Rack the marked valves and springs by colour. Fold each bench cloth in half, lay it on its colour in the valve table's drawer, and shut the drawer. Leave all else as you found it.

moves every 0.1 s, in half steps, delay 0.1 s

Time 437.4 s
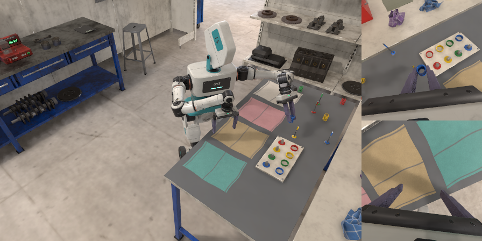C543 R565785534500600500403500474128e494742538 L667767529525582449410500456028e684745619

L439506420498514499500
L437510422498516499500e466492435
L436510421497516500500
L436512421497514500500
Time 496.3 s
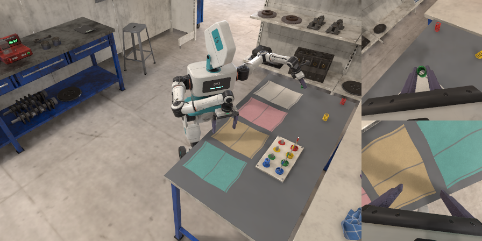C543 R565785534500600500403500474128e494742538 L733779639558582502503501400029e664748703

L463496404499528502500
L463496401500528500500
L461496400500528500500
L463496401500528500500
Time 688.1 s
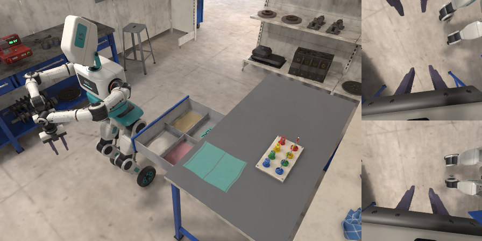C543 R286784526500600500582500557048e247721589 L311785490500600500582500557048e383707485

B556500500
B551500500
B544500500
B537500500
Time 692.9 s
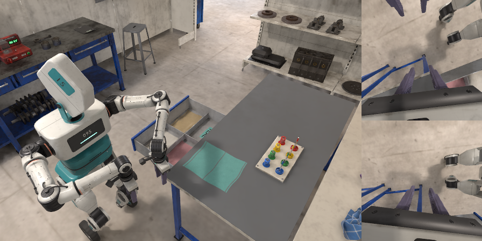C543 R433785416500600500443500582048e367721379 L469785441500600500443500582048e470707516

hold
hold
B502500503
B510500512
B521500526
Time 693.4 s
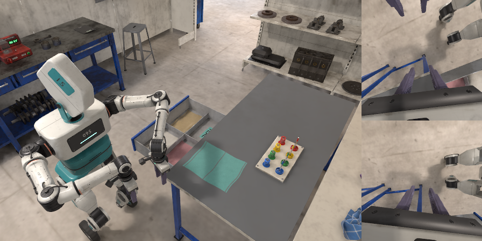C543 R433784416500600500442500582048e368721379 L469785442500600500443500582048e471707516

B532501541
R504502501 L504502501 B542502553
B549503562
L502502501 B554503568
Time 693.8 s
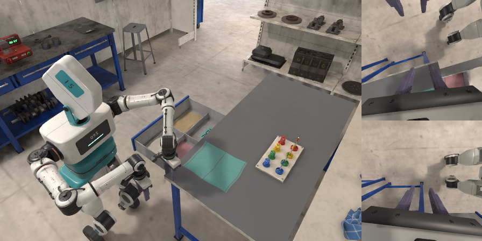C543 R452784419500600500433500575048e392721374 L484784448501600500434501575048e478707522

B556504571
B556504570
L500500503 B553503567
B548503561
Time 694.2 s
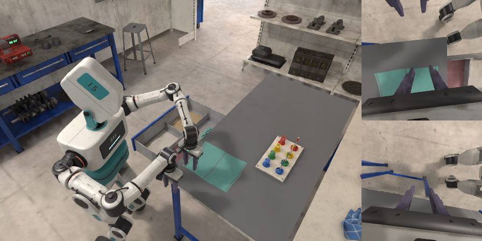C543 R486785429500600500419500559048e437721372 L512785465500600500419501559048e489707536

B540502552
L498498499 B531501540
B521501526
B509501512
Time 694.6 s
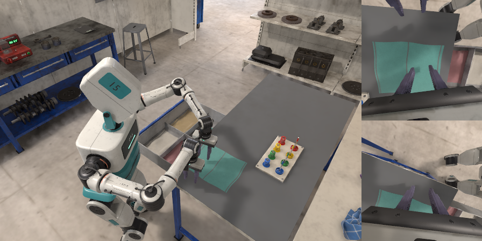C543 R512785442500600500410500544048e474721379 L531785482500600500410500544048e496707549

R497498497 L500500497
R497498497 L497498497
hold
hold
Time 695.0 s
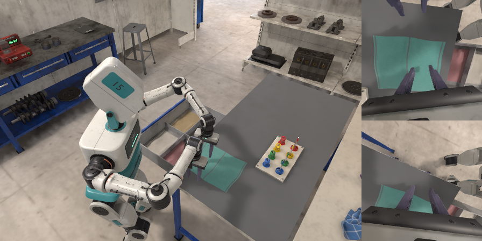C543 R512784443500600500410500543048e474721379 L531784483500600500410500543048e496707549

hold
hold
R508502506500502500500 L509502505500502500500
R517504514500506500500 L521504509500506500500
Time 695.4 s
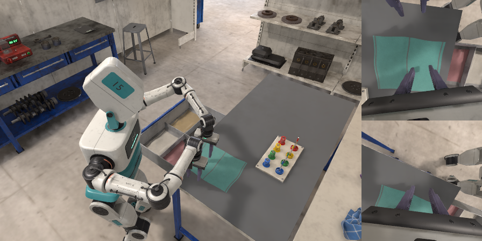C543 R513784443500600500410500543048e475721379 L531785483500600500410500543048e496707549

R526506522500508500500 L537506515500508500500
R533506530500510500500 L549508520500512500500
R542508535500514500500 L559508523500514500500
R546510538500516500500 L566508527500516500500
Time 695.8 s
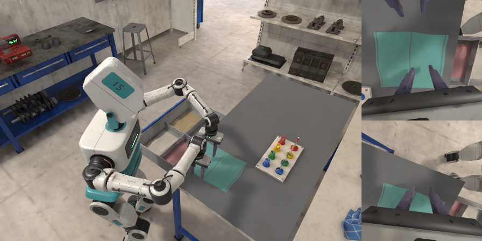C543 R518786448500600500412500548048e477721385 L539786486500600500413500549048e497709548

R548510540501516498500 L568510528500516500500
R546512541501516498500 L565510525501516498500e508514475
R539522535500512497500 L553520521501512498500e507512472
R528530523500508497500 L540530515500508497500
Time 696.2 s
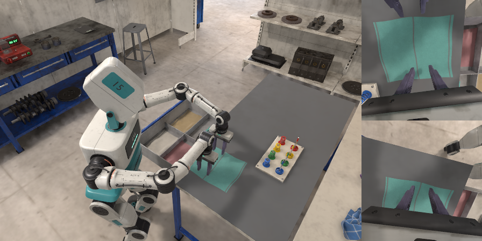C543 R529789458499600500420499559048e480724402 L555788493499600500420500560048e500714541

R515534513 L523534506
R505532507501502498500 L510530501501502498500
R500528503 L501528498
R500524500 L500522500
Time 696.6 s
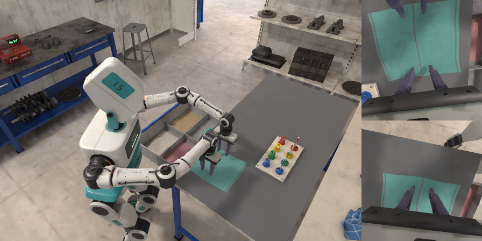C543 R532796460500600500421499562048e480727405 L559795494500600500422500562048e501718539

R500514500 L499514502
hold
hold
hold
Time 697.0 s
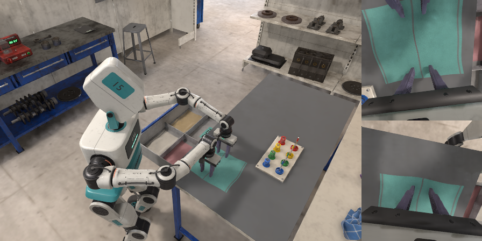C543 R532798460500600501421500562048e480728405 L559798494500600500422500562048e501719539

R501506498 L501506498
R501510498 L503512500
R501514498 L503514500
R500514500 L503514500
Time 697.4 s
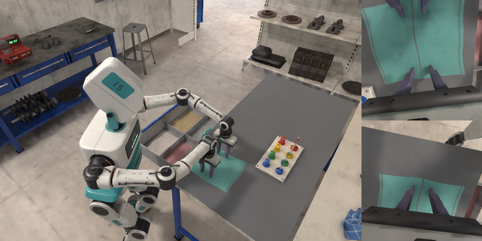C543 R532800460500600501421500562048e480729405 L559800494500600500422500562048e501720539

R500514500 L503514500
R501512498 L503512500
R501508498
L500504500
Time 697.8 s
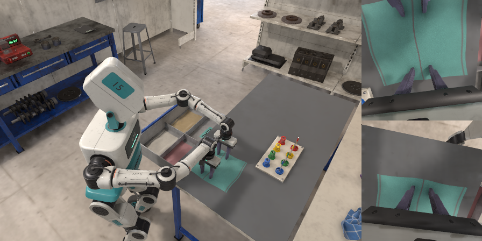C543 R532802460500600501421500562048e480730405 L560802494500600500422500562048e501722538

hold
hold
R500506500500500500494 L500504500500500500494
hold
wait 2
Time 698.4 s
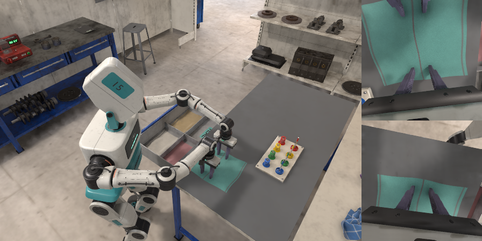C543 R532802460500600500421500562042e480730405 L560802494501600500422500562042e501722538

hold
hold
R501506498500500500493 L500504500499500502494
hold
L502504501500500500497
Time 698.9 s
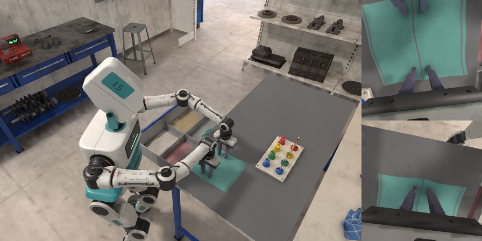C543 R532802460500600500421500562036e480730405 L560802494500600500422500562036e501722538

hold
R501506498499500502493 L500504500500500500496
hold
R500506500500500500500
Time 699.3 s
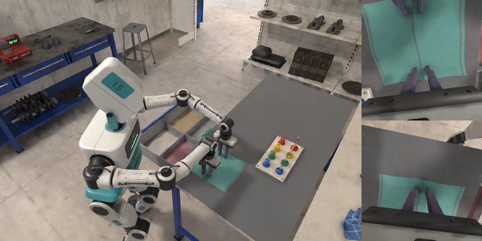C543 R532802460500600500421500562029e480730406 L560802494501600500422500562030e501722539

hold
R500506500500500500494 L502504501500500500494
hold
L502504501500500500497
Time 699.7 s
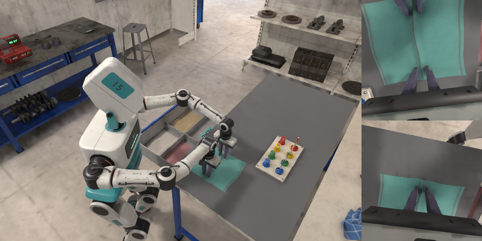C543 R532802460500600500421500562024e480730406 L560802494501600500422501562025e501722539

hold
R501506498500500500493 L500504500500500500496
hold
hold
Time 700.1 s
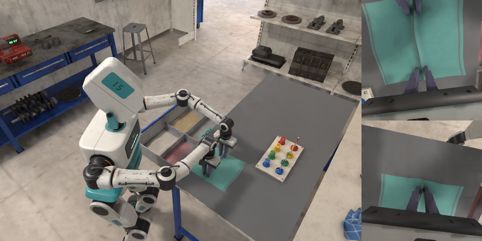C543 R532802460500600500421500562018e480730406 L560802494501600500422501563018e501722539

hold
R501506498500500500494 L500504500499500502493
hold
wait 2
R501506498500500500495 L502504501502500501496
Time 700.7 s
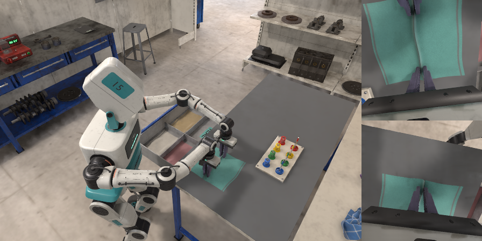C543 R532802460500600500421500562012e480730405 L560802494501600499422501563011e501722539

hold
hold
hold
R501506498500502500495 L499504502500500500495
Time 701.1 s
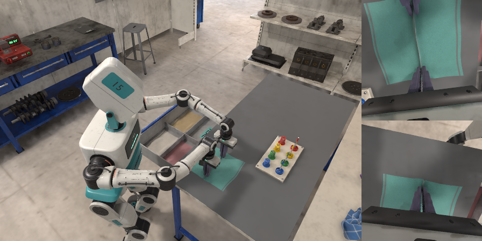C543 R532802460500600500421500561006e480730405 L560802494500600500422500563005e501722538

hold
R501506498500500500500
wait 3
R501498498 L500498503
R501488498 L500488500
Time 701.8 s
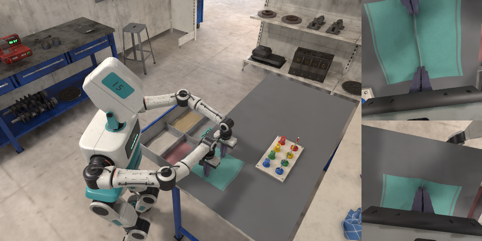C543 R532802460500600500421500562002e480730405 L560802494501600500422501563002e501722539

R501474498 L500474500
R498464499 L500462500
R497458497 L502456501
R497452497 L502452501e496468499
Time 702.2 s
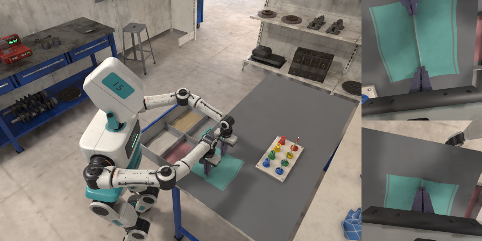C543 R532796460500600501421500562002e480726404 L560796494500600500422500563002e501719539

R498450499499500502500 L500450503e496466499
R498450499 L499448502e497478500
R498450499 L500450503e496478499
R500450497 L499452502
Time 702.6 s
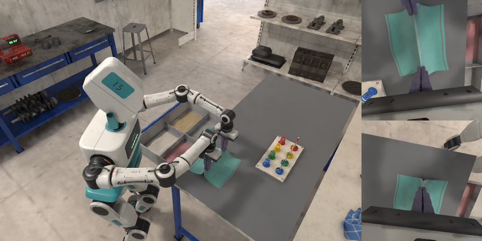C543 R532785459500600500421500562002e480720405 L560784494500600500422501563002e500712539

R492452494500498500500 L491450498500498500500
R484454492500496500500 L483452496500494500500
R475460487499492502500 L467462493500492500500
R467468480499490502500 L452474489503490500500
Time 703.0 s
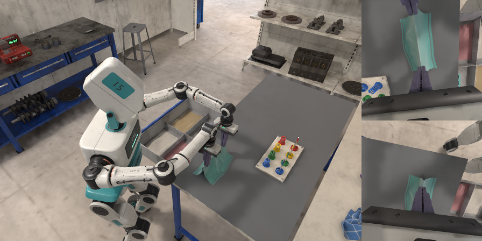C543 R530774458501600500420500560002e479715401 L557774493500600499420501560002e498707542

R461476478499490502500 L445478488502490501500
R458480475502488501500 L443480487500488503500
R457482477502488501500 L441484487499488502500e487478525
R458480478499488502500 L439484486500488500500
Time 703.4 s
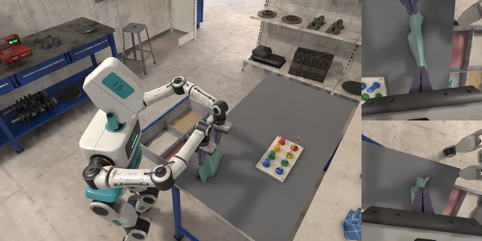C543 R521769453501600501415500553002e477713391 L545769490500600500416500554002e495703548

R458480478499488502500 L439484486502488501500
R458482475499488502500 L439484489500488503500
R460484477500488503500 L443482487499488502500
R461486481500490503500 L446484486500488500500
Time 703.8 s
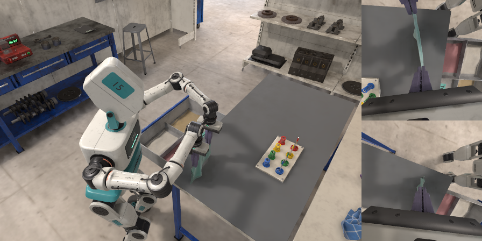C543 R512765448501600500411500545002e475711383 L532765487501600500411501546002e492699552

R467488483499490502500 L454488490502490501500e491480505
R475490487499492502500 L462490492500492503500
R481494492500494500500 L472492493500494503500
R487496494500496500500e492488488 L481496495500496500500
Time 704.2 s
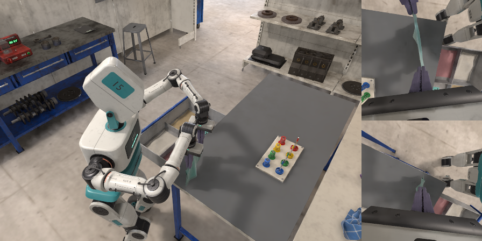C543 R505762445500600500408500539002e473711378 L522762485500600500408500539002e491696553

Re494486495 L490498497
hold
L500500500
hold
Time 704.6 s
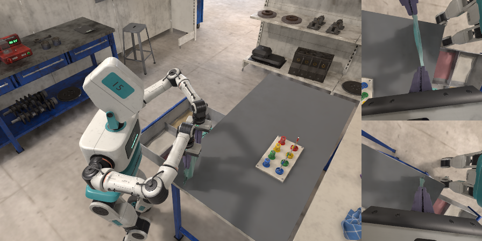C543 R504762444500600500407500538002e472709378 L520762485501600500408501538002e490696553

hold
B497500499
B491500496
B484500492
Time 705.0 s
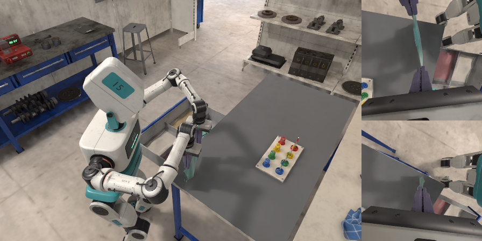C543 R503762444500600500407500538002e470709378 L520762484500600500408500538002e489696553

B476500488
B468501485
B460501481
B454501478
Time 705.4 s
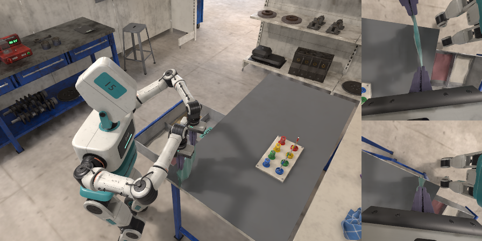C543 R491762442500600500409500542002e452709377 L509762482500600500409500542002e480696552

R497498497 L498498499 B449501476
B444501473
B439501471
B435502469
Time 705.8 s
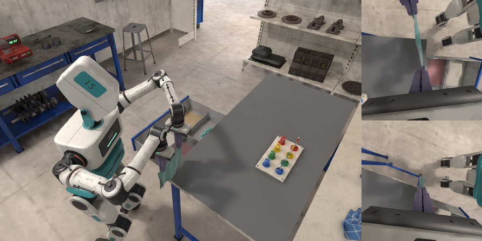C543 R465762440500600500413500549002e420709378 L486762478500600500413500549002e462696550

B433502468
B432502467
B431502467
B431503467
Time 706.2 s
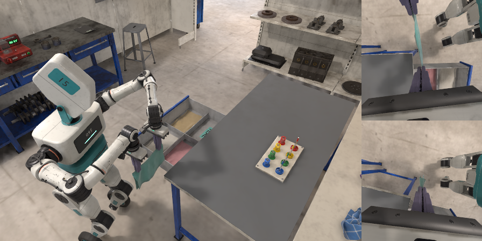C543 R437762441500600500417500556002e391709382 L461762477501600500418500557002e446696550

B432503467
B434502468
B437501470
B441501472
